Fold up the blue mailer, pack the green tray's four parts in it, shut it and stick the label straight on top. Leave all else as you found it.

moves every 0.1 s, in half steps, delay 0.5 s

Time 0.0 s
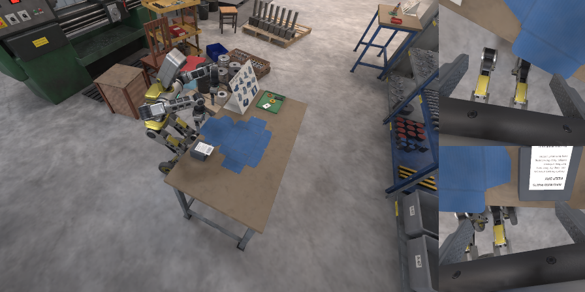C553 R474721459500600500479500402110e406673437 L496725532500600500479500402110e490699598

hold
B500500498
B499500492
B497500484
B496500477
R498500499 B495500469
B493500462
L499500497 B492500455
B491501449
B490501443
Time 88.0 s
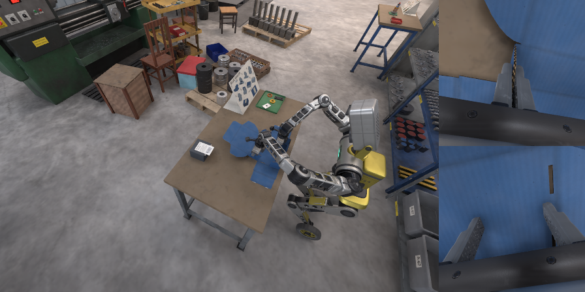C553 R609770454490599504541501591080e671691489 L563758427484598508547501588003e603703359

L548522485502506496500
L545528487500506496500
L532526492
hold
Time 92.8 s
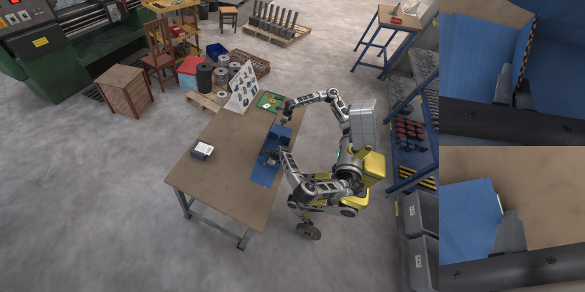C553 R632768506500600500546500589000e702700517 L582769417473594519546495589002e605704336

R471428457504500510500e489464476 L505514504496502498500
R465436448506500511538e481466472 L505516504496502500500
R460448440506500511500e474468469 L505516504496504498500
R457460434505500513526e469472465
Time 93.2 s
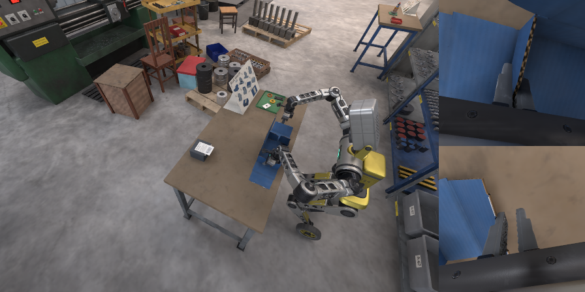C553 R630757502497600502546500589014e702696515 L582769417472594518545497589002e605703336

R457480427505500513500e466478464
R458498426506500511500e461484464
R460518426506500511500e460488466
R462536432505500513500e462494466
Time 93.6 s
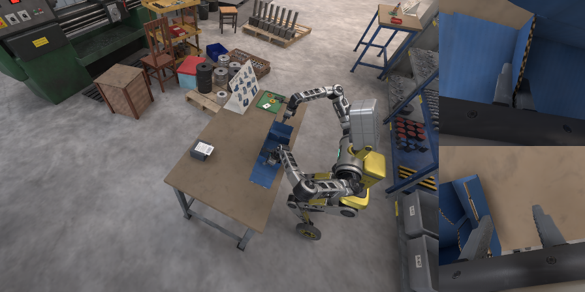C553 R623741492488599506546500589054e700688510 L582769417470594515544500590002e605703338

R471558446507500514500
R477568462509500515500
R487548479504498510500
hold
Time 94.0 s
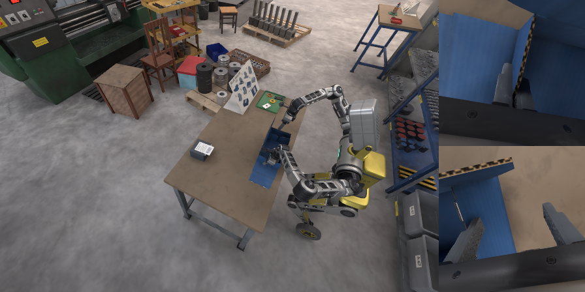C553 R614737476479597511546500589080e692682502 L582769417470594515545500589002e604703338

hold
hold
R493520501
R488538503
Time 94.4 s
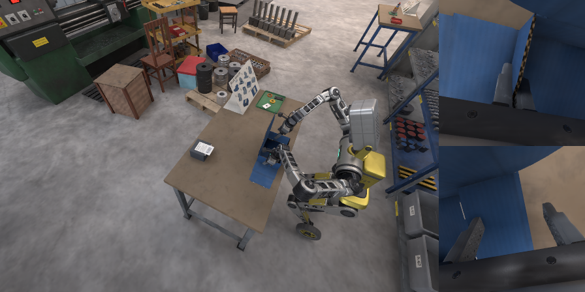C553 R609749465469594516546500589080e685682496 L582769417470594515545500589002e604703338

R491546505
R498546506501500498482e489510500
R501544507
R504544510502500501488
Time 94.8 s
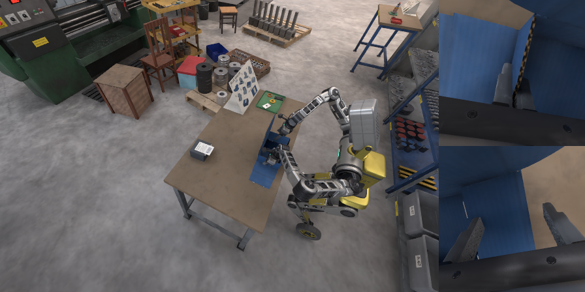C553 R608750465468593515545501589080e684683496 L582769417470594515545500589002e604703338

R502542510
R501536507501502498487
R501524507
R502510510500500500470 L502516501501502498515
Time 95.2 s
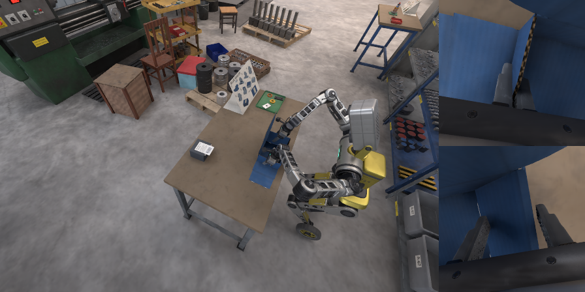C553 R607759465468594515545501589062e682686496 L582769417470594515545500589002e604702339

R503504512 L500514500501502498508
R504504510 L496510500
L491506501
L490504502498498499500
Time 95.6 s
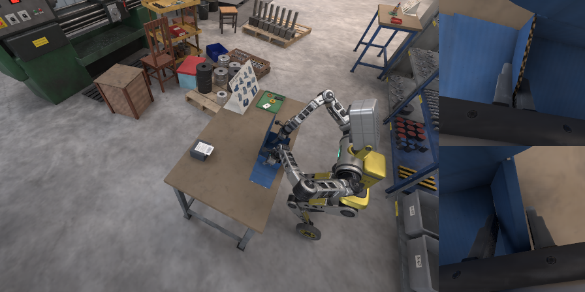C553 R608767467468594516546500589038e680689497 L582769417470594515545500589002e604702339

L493502501
hold
R499512502
R501522503
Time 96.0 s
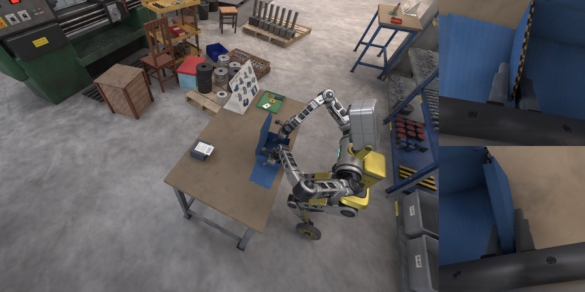C553 R609767469468593516546500589009e681690499 L582769417471594516546499589010e604703338

R501532503
R502538501
R502538501
hold
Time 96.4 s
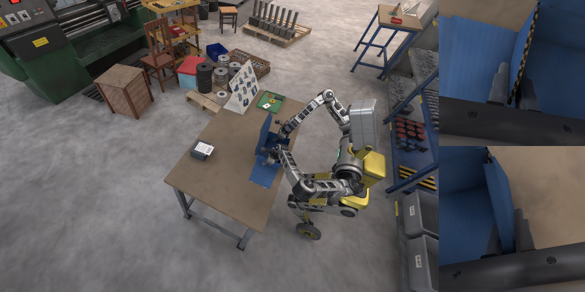C553 R609767469468593516546500589009e681689499 L581769418471595515546500589010e604703339

hold
hold
hold
hold
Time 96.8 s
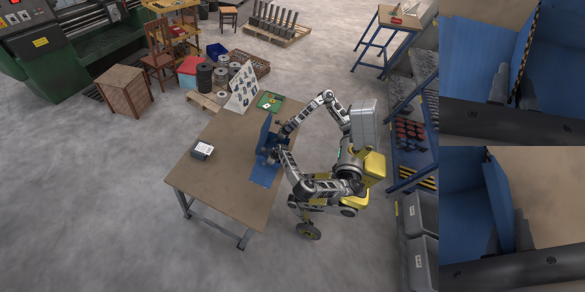C553 R609768469468593517546500589010e681690499 L581769417471595515545500589010e604703339

hold
R499534502500498500505
R499540502500498500504e493508497
R499546502
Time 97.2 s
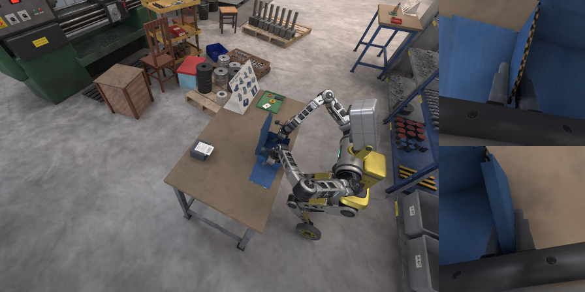C553 R609768469469593516546500589010e681690499 L581769417471595515545500589010e604703339

hold
hold
hold
hold
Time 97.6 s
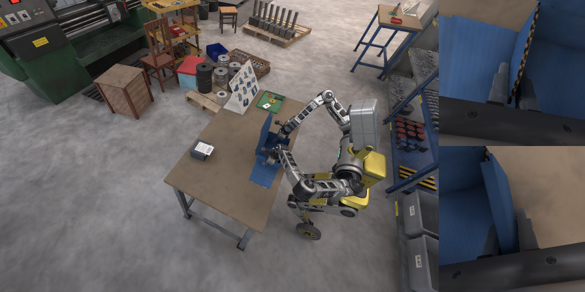C553 R609769469469594516546500589014e680690499 L581769417471595515545500589010e604703339

R499534508 L503458497493500486512
R499524508 L511414494484500471500
R499514508 L513398484482502466500e512458518
R499506508504500506487 L504408469484502467500
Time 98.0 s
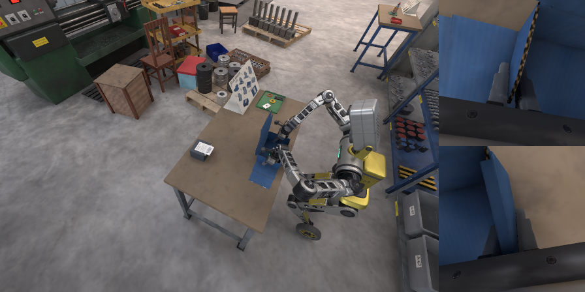C553 R609769468470594514546502589013e681690498 L582769417471595515546500589010e604703339

R497506507501500507500 L482442440490500478500
R498506506499500506500 L462482416494500489500
R496506505497500507500 L450508403496500494500
R496506505497498507500 L446520403498500495478e510518441
